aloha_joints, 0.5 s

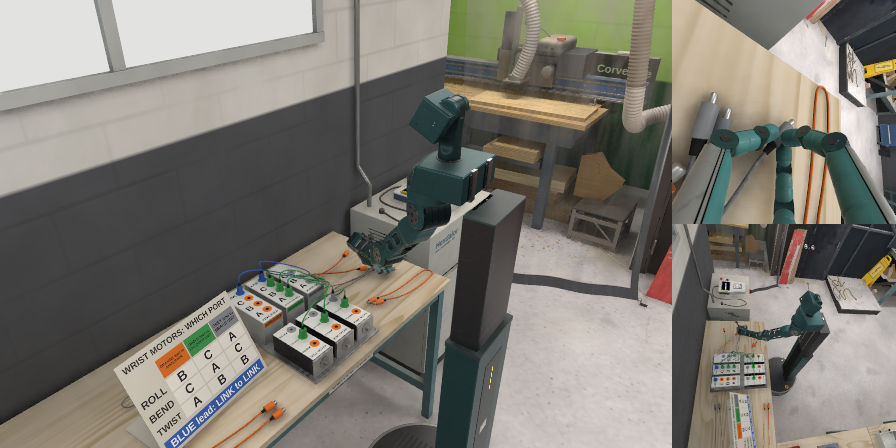R joints 26 34 43 -39 -53 167, 445 -364 35, -50 -57 -65, -87 33 38, 7, tips 0 -16 151, 5 3 147, -12 7 150. Torso joints 752. Base. Camera -559 1183 1252, 56 -67 -48, -78 -63 -2
[0.461, 0.595, 0.753, -0.682, -0.931, 2.913, 0.05, 0.000, -0.016, 0.151, 0.005, 0.003, 0.147, -0.012, 0.007, 0.150, 0.752, 0.000, 0.000, 0.000]

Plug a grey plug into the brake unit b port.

[0.459, 0.589, 0.787, -0.673, -0.961, 2.890, 0.00, 0.000, -0.008, 0.148, 0.005, 0.002, 0.147, -0.005, 0.003, 0.147, 0.752, 0.000, 0.000, 0.000]
